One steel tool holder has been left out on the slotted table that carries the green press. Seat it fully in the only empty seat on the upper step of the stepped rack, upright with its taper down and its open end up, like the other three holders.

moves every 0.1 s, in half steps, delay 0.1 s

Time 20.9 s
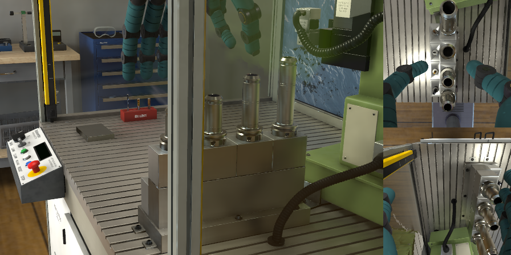C516 R493545491500600500461500592202t500381732i537616735m500616735r463616735e429396424 L530535551534593515539500408074t500553732i537336707m500450734r463339710e402404517

hold
hold
hold
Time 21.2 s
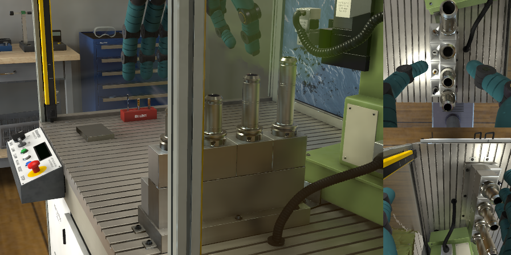C516 R493545491500600500461500592202t500381732i537616735m500616735r463616735e429396424 L530535551534593515539500408074t500553732i537336707m500450734r463339710e402404517

done
